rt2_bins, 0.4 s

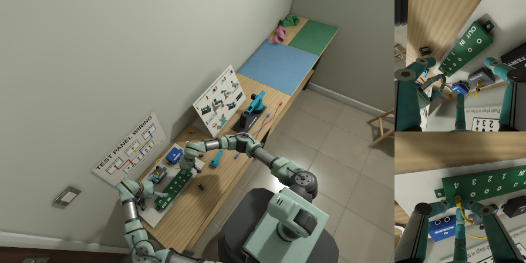R 596 -5 891, 19 29 -94, 49 80 35, 11, tips 0 -21 146, 9 5 148, -8 5 147. L 598 184 973, -12 -39 -91, 28 87 -40, 104, tips 0 60 147, 52 -30 147, -52 -30 146. Base. Camera 142 212 2069, 41 -34 -85, -75 -65 -10

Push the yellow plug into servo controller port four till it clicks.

0 128 127 122 128 128 128 255 128 128 128 133 131 131 124 132 129 128 128 128 128 128 128 68 128 128 128 128 128 128 128 128 128 128 128 128
